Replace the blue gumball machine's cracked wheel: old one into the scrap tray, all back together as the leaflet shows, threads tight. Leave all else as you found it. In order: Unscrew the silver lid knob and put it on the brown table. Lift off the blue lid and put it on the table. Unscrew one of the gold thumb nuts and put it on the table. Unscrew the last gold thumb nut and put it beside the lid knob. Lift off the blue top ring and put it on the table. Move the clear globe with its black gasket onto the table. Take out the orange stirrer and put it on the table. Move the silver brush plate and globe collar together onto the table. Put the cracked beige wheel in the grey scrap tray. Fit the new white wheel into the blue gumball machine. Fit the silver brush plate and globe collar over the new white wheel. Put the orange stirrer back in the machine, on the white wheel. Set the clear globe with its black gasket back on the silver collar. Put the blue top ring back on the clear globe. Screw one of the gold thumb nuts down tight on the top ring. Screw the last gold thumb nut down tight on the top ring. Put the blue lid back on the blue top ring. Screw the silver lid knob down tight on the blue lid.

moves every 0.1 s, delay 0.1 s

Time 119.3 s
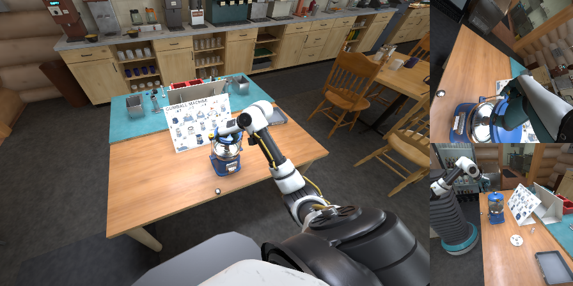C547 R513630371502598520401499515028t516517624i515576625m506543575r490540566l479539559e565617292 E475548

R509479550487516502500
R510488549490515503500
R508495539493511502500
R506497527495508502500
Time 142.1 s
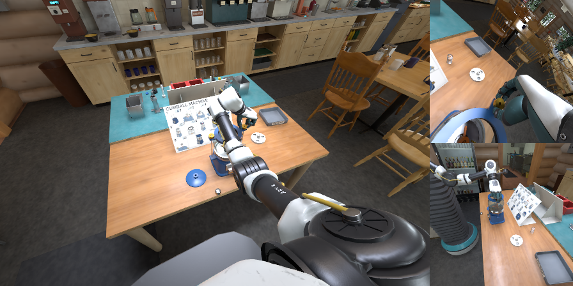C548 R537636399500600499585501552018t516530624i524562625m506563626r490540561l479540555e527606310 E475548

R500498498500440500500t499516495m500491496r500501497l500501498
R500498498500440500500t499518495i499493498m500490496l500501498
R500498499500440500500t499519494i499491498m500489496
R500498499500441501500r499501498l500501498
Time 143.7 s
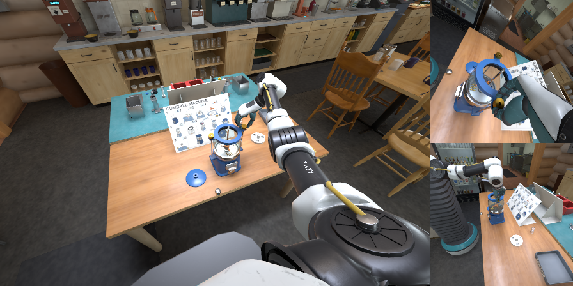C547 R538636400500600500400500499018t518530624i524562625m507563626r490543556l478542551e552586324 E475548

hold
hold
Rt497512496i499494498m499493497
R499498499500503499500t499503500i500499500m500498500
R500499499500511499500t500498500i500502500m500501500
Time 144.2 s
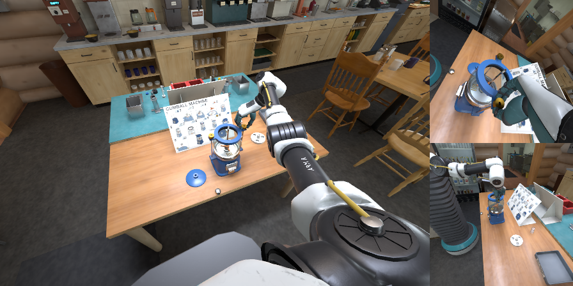C547 R538636400500600500400500497018t518530624i524562625m507563626r490543556l478542551e550583326 E475548

R500499499500520500500t500497500i500504500m500504500
R500499498499526500500t499494500i500507500m500508500r500499501l500500501
R500498497499527500500t498492500i499508500m500509499r500498504l500499504
R499498497499531500500t498495500m500505499l501497504
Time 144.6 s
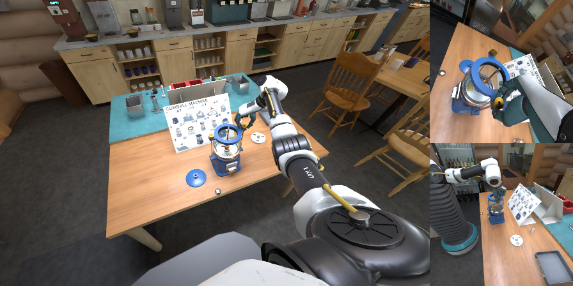C548 R538636400501600500402501519026t518526624i524567625m507567626r490543556l478542551e556593319 E475548

R499498497500540500500t498498500i499502500r500498506l500499504
R498498497500548500500r500499504
R498498497501552501500i500499500l500500502
R498498498501554501500r500500502
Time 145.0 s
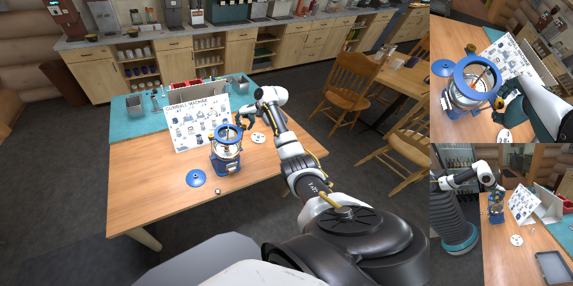C548 R537636399501600499423501564036t516522624i523572625m507572625r490540562l478540555e563604308 E475548

R498499499500556500500r500500502l501500502
R499498500500559500500r500500502
R499498500500561500500r500500502l500500502
R499498499500561499500r500500502
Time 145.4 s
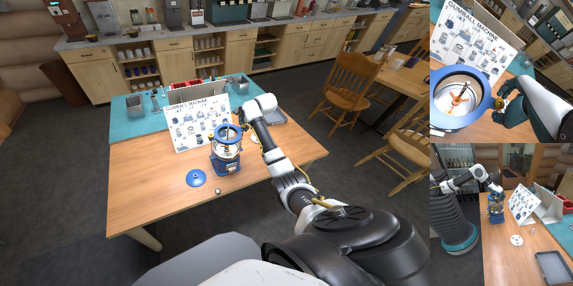C547 R537636399499600500487500599035t515522624i523572625m507572625r490540564l479540557e555614301 E475548

R499499499499561499500
R499499499499560499500l501500501
R499499499499561499500
R499498498499560499500
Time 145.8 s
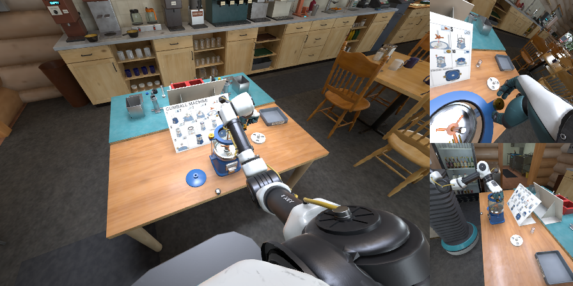C547 R538636399498600500563501578035t515522624i523572625m507572625r490540566l478540559e536613304 E475548

R499498498499553499500
R499497498499545499500
R499498498499539499500
R499497498499534500500
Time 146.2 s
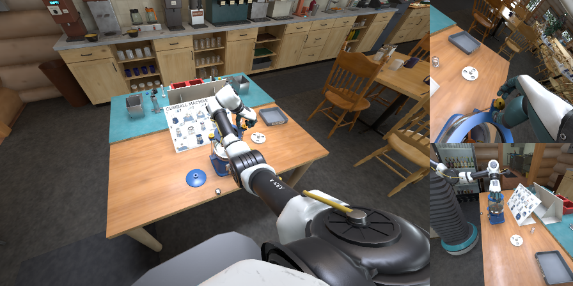C548 R538636399499600501598501518035t515522624i523572625m507572625r490540566l479540559e524600315 E475548

R499497498500527500500
R500497498500517500500
R500497497500508500500
hold
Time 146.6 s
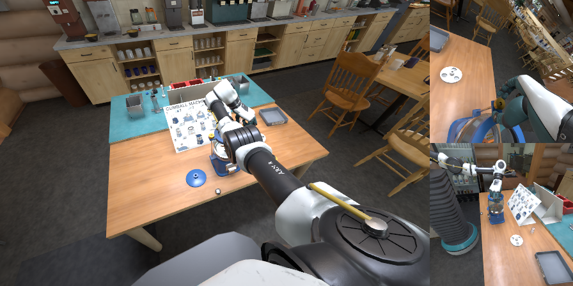C548 R537636399500600501598500480035t515522624i523572625m507572625r490540566l479540559e519584323 E475548

hold
R500498498
hold
hold
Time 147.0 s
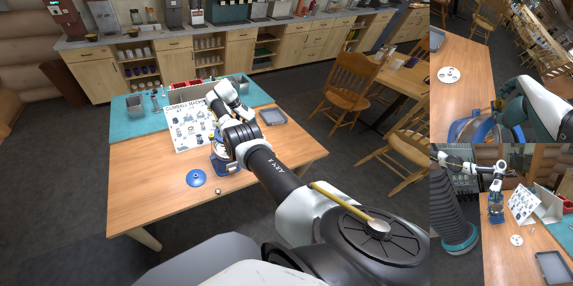C548 R538636399499600500598501478035t515522624i523572625m507572625r490540566l479540559e519583324 E475548

R499498498500499500500t500509500i500492500m500492500
Rt500512500i500489500m500488500
R499498497500498500500t500506500i500494500m500495500
Rt500505498i500498499m499498499r500500499
R500498497500498500500t501512496i499496498m499496497r500500497l500500498
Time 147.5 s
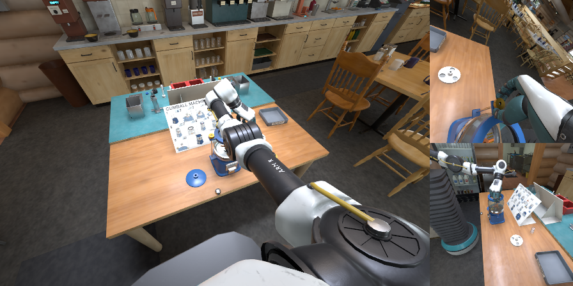C548 R537636399499600500598501480021t515529625i524564626m507565626r490540566l479540559e519583324 E475548

R500497498500496500500t501517495i499493498m499493497
R500497498500487500500t500512496i499495498m500495498r500500497l500500497
R500497498500478500500t500512497i499494499r500500497
R501497498501472499500m500494498r500500497l501500498
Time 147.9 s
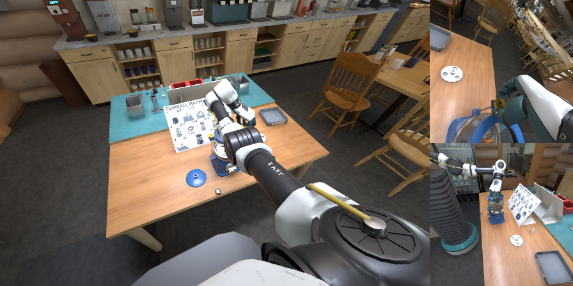C548 R537636399499600500599501487019t516531624i524564625m506565624r490540563l479540557e520588321 E475548

R501497498501469499500r500500497l501501498
R500498498500461500500t500513496i499494498r500500497l501501498
R500498498500453500500t500517495i499493498m500494498l500500498
R500498498500445500500t500518494i499492497m500493497r500501497l500500498
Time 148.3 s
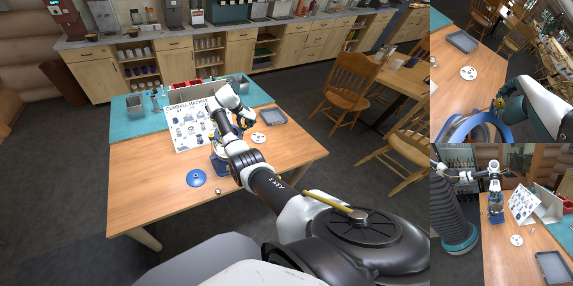C548 R537636399500600500596500529019t516530624i523563625m506564624r490540560l479540554e525603313 E475548

R500498499501442500500l500500498
R500498499500440500500t499518494
R500497499500440500500r499501499l500501499
R500497500500440501500
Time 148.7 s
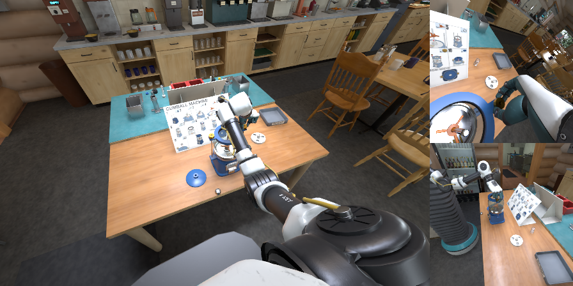C547 R537636399500600499550501587018t516531624i524563625m506564624r490541557l479540552e539615303 E475548

R500498500500440501500
R500497499501441501500r500501499l500501499
R500497500501442501500
R500497500500444501500
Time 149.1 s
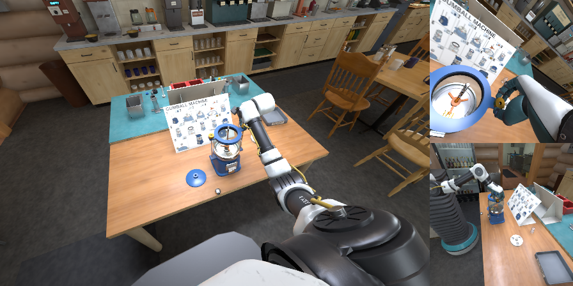C547 R537636399501600499473501596018t516531624i524563625m506564624r490542557l478542552e558613302 E475548

R500497500499446501500
R500497500499450502500
R500498500500455502500
R500498500500460501500
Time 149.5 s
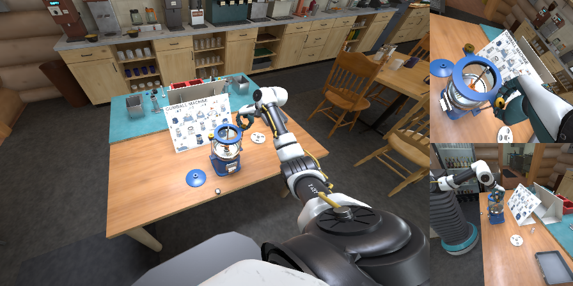C547 R537636399502600499416502554018t516531624i524563625m506564624r490542556l478542551e562602310 E475548

R499498500500464501500
R499497499499470501500
R498497499499478501500
R498497499500488500500
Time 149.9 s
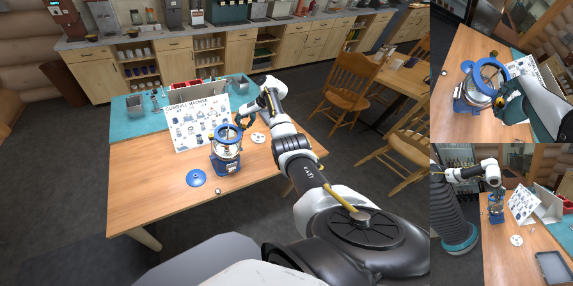C547 R538636399500600500400500508018t516531624i524564625m506564624r490542556l478542551e554589322 E475548

R498497498500495500500t498517494i498491497m500493498r500501500
hold
hold
R498498498500501500500t499515495i498492498
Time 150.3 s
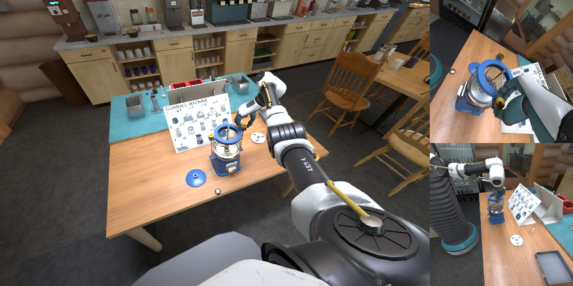C547 R538636399500600500400500497018t516531624i524564625m506565624r490543556l478542551e550583325 E475548

R498498498500504500500t499507498i499496499m500497499
R498498499500512500500t500499500i500501500m500501500
R498498499500521500500t500498500i500503500m500503500
R499498499500527500500t500496500i500505500m500505500
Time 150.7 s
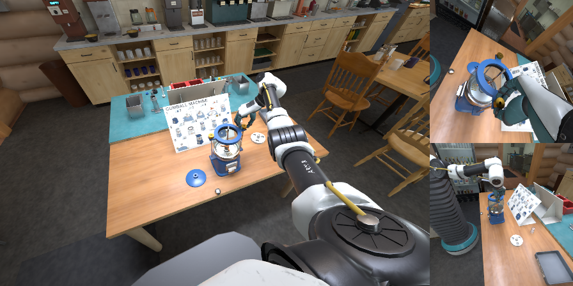C548 R538636399501600500400501502020t515530624i524564625m506565625r490543556l478542551e552587323 E475548

R499498498500528501500t500494500i500506500m500506500r500499502l500499501
R499498498500534501500t500493500r500500504l501498505
R499498498500542501500t500496500r500499504l500498503
R499498498500549500500r500498507l501498506
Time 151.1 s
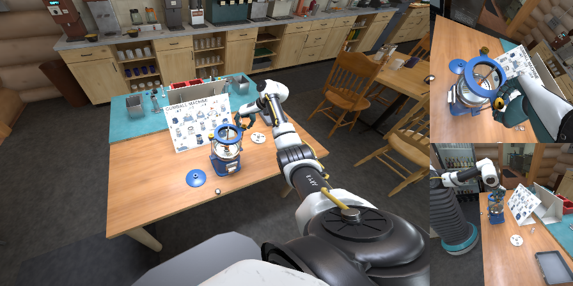C548 R537636399501600500408501539032t515524624i524570625m506571625r490542558l478541552e560599313 E475548

R499498498500553500500
R498498498500555500500l501499504
R498499499500557500500m501500500r500500502
R498499499500559500500l500500501
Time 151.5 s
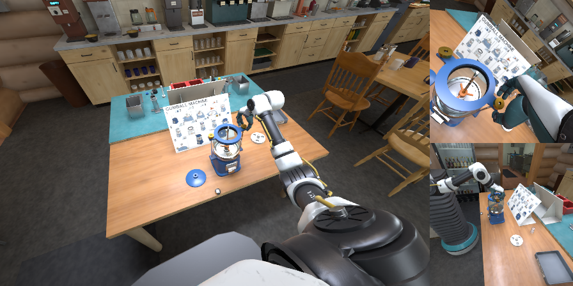C547 R537636399500600499454501589034t515522624i524571625m506571625r490540564l479539558e561610303 E475548

R499499499500560500500r500500501l500500501
R499499499500561499500
R499499499500561499500
R499499499499561499500
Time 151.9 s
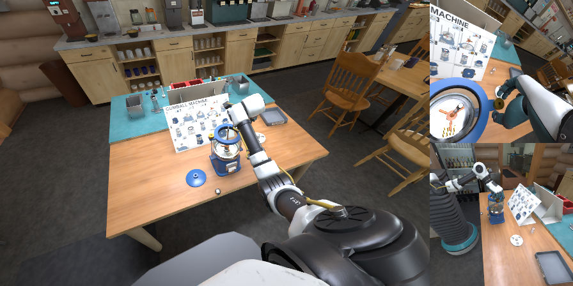C547 R537636399498600500531501595034t515522624i524571625m507571625r490540566l479539559e545615301 E475548

R499499499499561499500
R499498499499559499500
R498497498499551498500
R499497498499545499500
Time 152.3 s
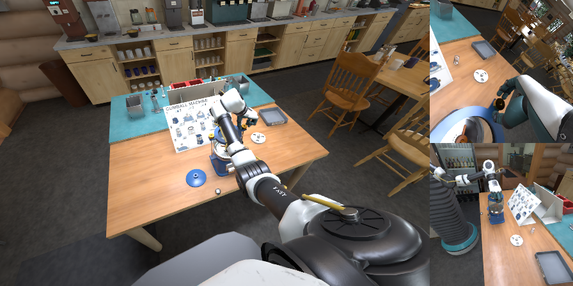C548 R538636399498600501590501544034t515522624i524571625m507571625r490540566l479539560e528607310 E475548

R499497498499539499500
R500497497500532500500
R499497497500524500500
R500498497500514500500
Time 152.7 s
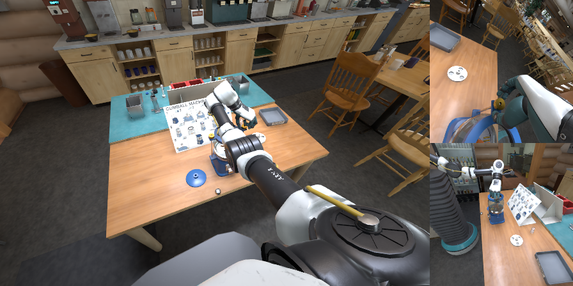C548 R538636399500600500600500491034t515522624i524571625m507571625r490540566l479539560e521590321 E475548

hold
R500498498500501500500
hold
hold
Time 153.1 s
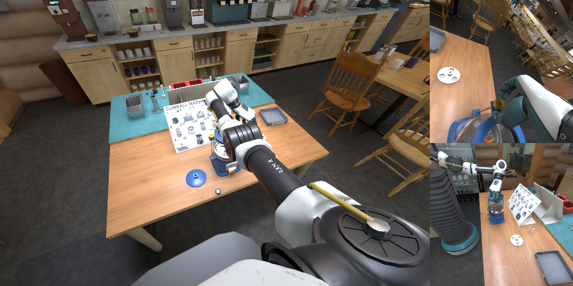C548 R538636399500600500598500479034t515522624i524571625m507571625r490540566l479539560e519583324 E475548

hold
R499498498500499500500t500511500i500489500m500489500
hold
R499498498500498500500t500502500i500498500m500498500
R500498498500498500500t500505498i499500499m499500499r500500499l500500499
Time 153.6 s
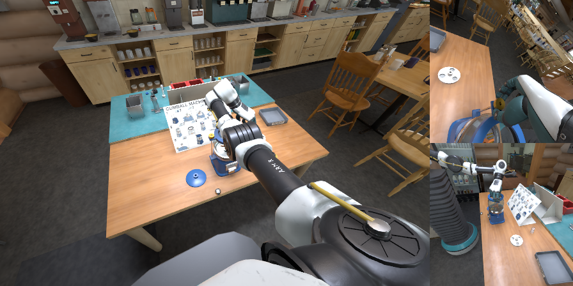C548 R537636399500600500598500479021t515528624i524564625m507565625r490540566l479539560e519583324 E475548

R500498498500498500500t501511497i499497499m499497498r500500497l500500498
R500498498500497500500t501517495i499493498m499493498l501500497
R500497498500488500500m500494498r500500497
R500497498500478500500t501516495i499492498m500493498r500500497l501501497
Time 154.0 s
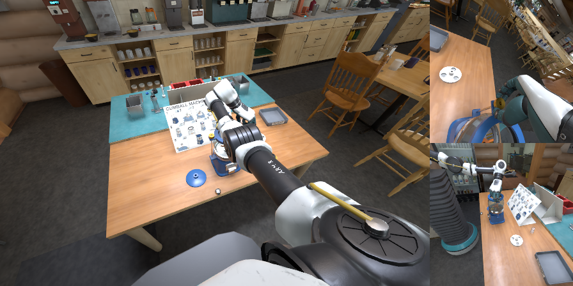C548 R537636399500600500598500482020t515530624i524564625m506565624r490540563l479539558e520585323 E475548

R500497497501472500500m500492497
R500497498501470500500t501518494i498491497r500500497l500500498
R500498498500462500500t501515496i498493498m500493498r500500497l500500498
R500498498500452500500t500518494i498492497m500493497l500500498
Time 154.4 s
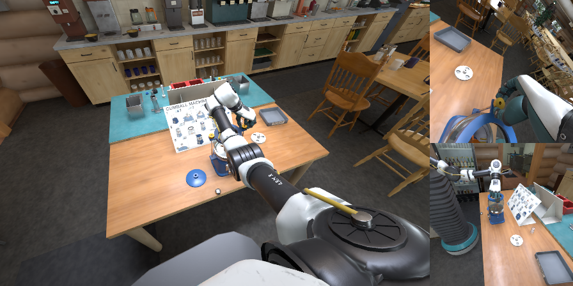C548 R537636399499600500599501515018t516530624i524564625m506564624r490540561l479540555e523599315 E475548

R501498498500444500500r500501497l500501498
R501498499501442500500l500501498
R501498499501440500500
R501497499500440500500
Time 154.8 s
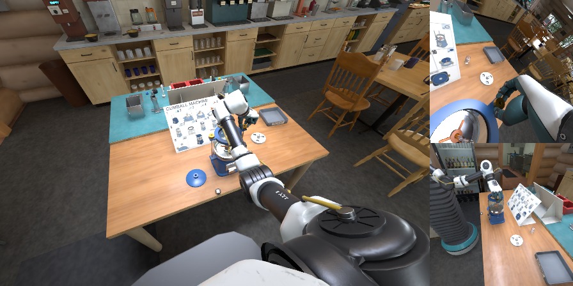C548 R538636399500600499566501575018t516530624i523564625m506563624r490541557l479540552e535613305 E475548

R500497499500440500500i499492498r499501499l500501499
R500497500500440500500
R500497499500441501500
R500498500500442501500
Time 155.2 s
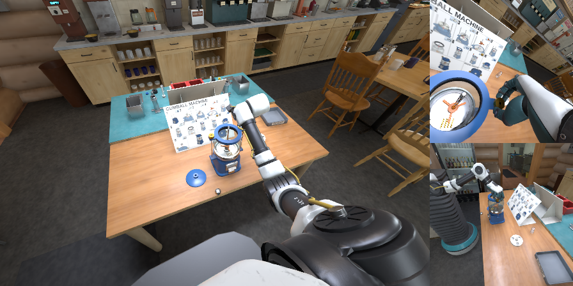C547 R537636399501600499492501600018t517531624i524564625m506563624r490542556l478541551e554614301 E475548

R500498500500444502500
R500497500500446502500t498517495r500501500
R500497500500450501500
R499498500500456501500
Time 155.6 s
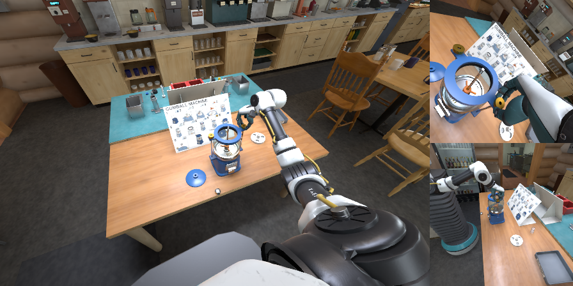C547 R537636399501600500425501567018t517531624i524564625m506564624r490542556l478541551e563605308 E475548

R499498500499461501500
R499498500499465501500
R499498500499470500500
R499498499500477500500
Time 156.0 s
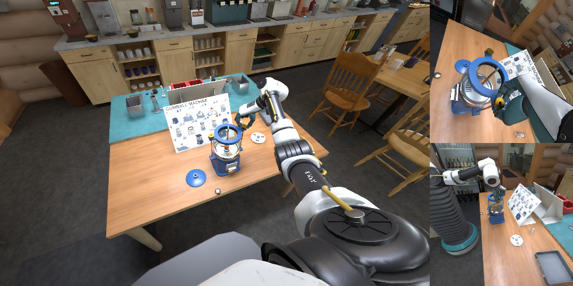C547 R538636399500600500402500518018t517531624i524564625m506564624r490543556l478541551e556593320 E475548

R498498499500487500500
hold
Rt497517494i498491497m500493498
hold
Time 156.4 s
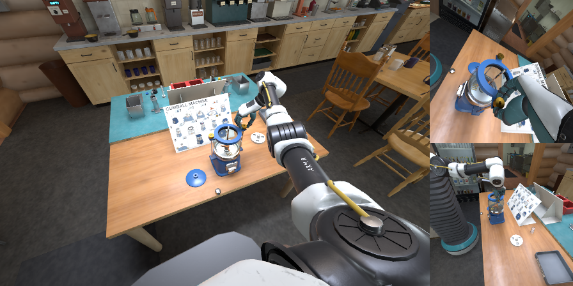C547 R538636399500600500400500496018t517531624i524564625m506564624r490543556l478541551e550583326 E475548

Rt497515495m500494498
R498498499499501500500t498507498i499496499m500497499
R498498498499502500500t500499500i500501500m500500499
R498498499500509500500t500497500i500503500m500502500
R499498499500518500500t500496500i500504500m500505500
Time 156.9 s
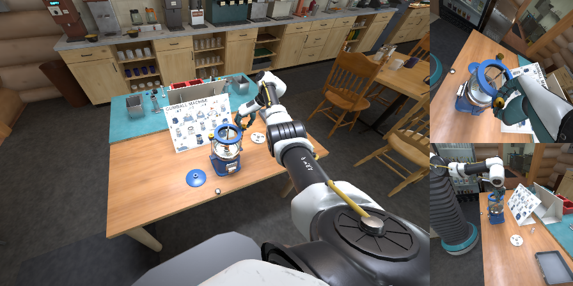C547 R538636399500600500400500497019t517530624i524565625m506564624r490543556l478541551e550583326 E475548

R499498498500524500500t499493500i500506500m500507501r500498502l500499502
R499498496500526501500t499493500i500504500m500505501r500498506l501498505
R499498496500529501500t499496500r500500505l500499504
R499498498500537500500r500500503l501498503
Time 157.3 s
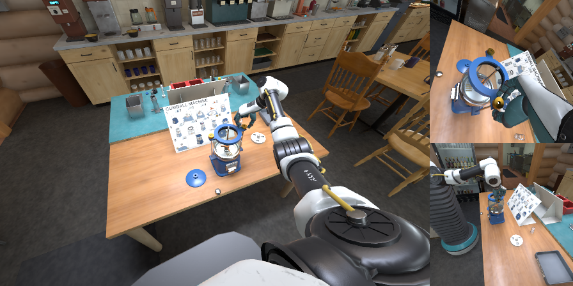C548 R537636399501600500403501524032t516524624i524571625m506570625r490541558l478540553e557595317 E475548

R499498499500546500500t499500500r500500502l500499504
R498498498500551500500m501501500r500500502
R498498498500554501500r500500503l500501503
R498498498500556501500l501500502
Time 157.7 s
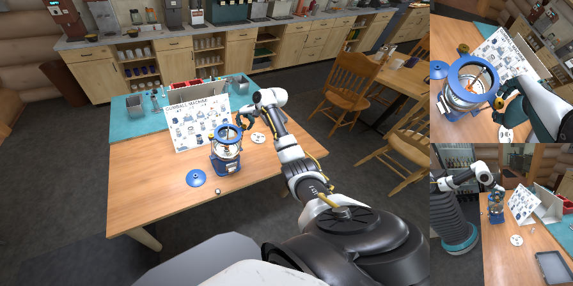C548 R537636399501600499431501573034t515522624i524571625m506571625r490541562l478539558e563606306 E475548

R499499499500558500500r500500502l501500501
R499499499500560499500
R499499499500561499500r500499501
R499498499500560499500r500499501
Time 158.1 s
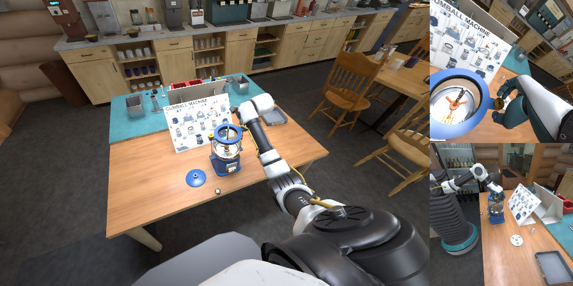C547 R537636399499600500501501600035t515522624i524571625m507572625r490541565l479539559e552615301 E475548

R499499499499560499500
R499498499499561499500
R499498499499561499500
R499498498499556499500
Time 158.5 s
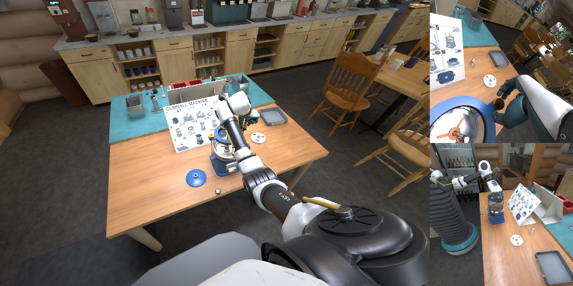C547 R538636399498600500573501569035t515522624i524571625m507572625r490540566l479539559e533612306 E475548

R499498498499548499500
R499497498499542499500
R499497498499536499500
R499497498500529500500
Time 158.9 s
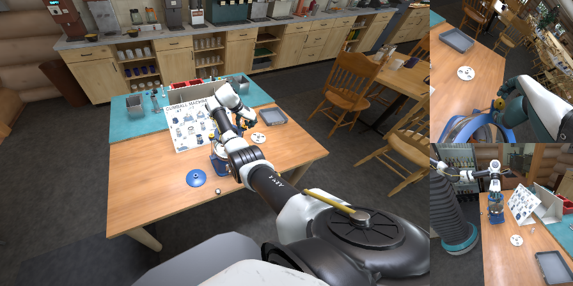C548 R538636399499600501600501508035t515522624i524571625m507572625r490540566l479539559e523597317 E475548

R499498497500519500500
R500497497500510500500
hold
hold
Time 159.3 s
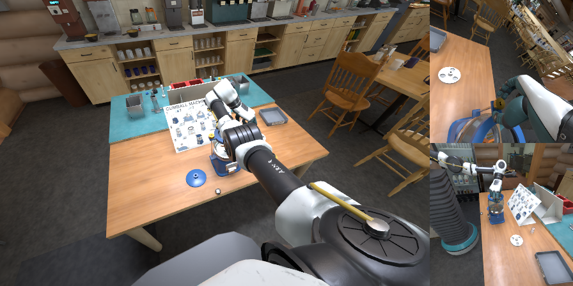C548 R538636399500600500598500479035t515522624i524571625m507572625r490540566l479539559e519583324 E475548

hold
R499498498500499500500t500505500i500495500m500494500
R499498499500498500500t500501500i500499500m500499500
R500498498500498500500t500507499i499497500m499496499r500500499l500500499
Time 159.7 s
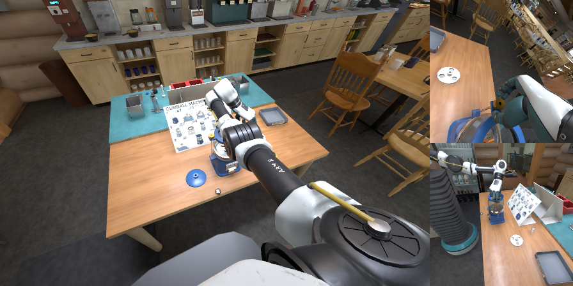C548 R537636399500600500598500479030t515524624i524569625m507569625r490540566l479539559e519583324 E475548

R500498498500498500500t500508500i500496500m500495500r500500501l500501500
R500498497500498500500i500496500m500495500
R500498498500496500500t500497500i500496500m500496500r500500501l500500501
R500498498500488500500t500496500i500496500m499500500
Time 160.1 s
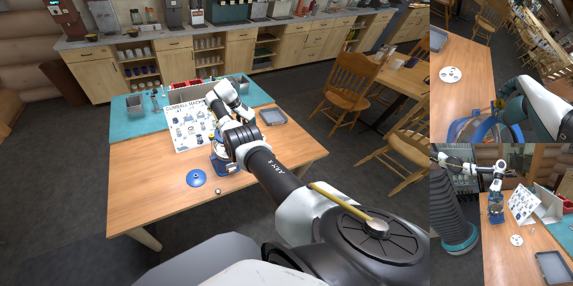C548 R537636399500600500598500482022t515529625i524566625m507565625r490540566l479540559e520584323 E475548

R500498498500478500500t500502500i500501500m500499500
R500498498501472500500t501510498i500498499m500497498r500500498l500500499
R499498498501469500500t501516497i499496499m500494498r500500497l501500497
R499498499500460500500t501515496i499494498m500493497
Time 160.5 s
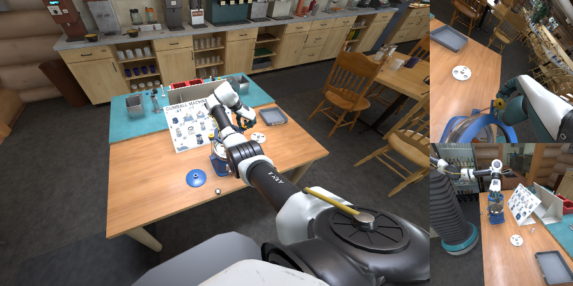C548 R537636399499600500599501511021t516529624i524564625m506564625r490540566l478539559e522595318 E475548

R500498499500451500500t500515496m500493498r500500497l501501497
R501498499500443500500i499494498m500491497r500500497l501500497
R500498499501441500500m500492497r500500497
R500498499501440500500t500516495i499494499m500491497r500500497l500500498
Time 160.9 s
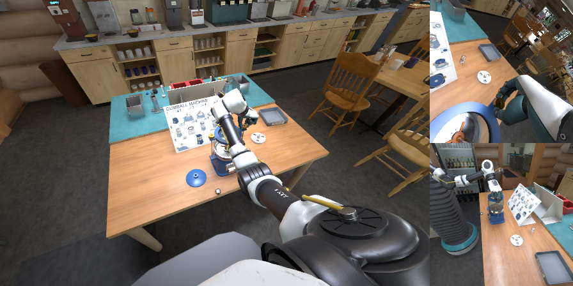C547 R538636399500600499572501570019t516530624i523563625m506564625r490540562l479539556e531610307 E475548

R500498499501440500500t499519494i499493498r500500497l500500498
R500498499500440500500m499491496l500500498
R500498499500440500500r500501497l500501498
R500498499500441501500i499493498
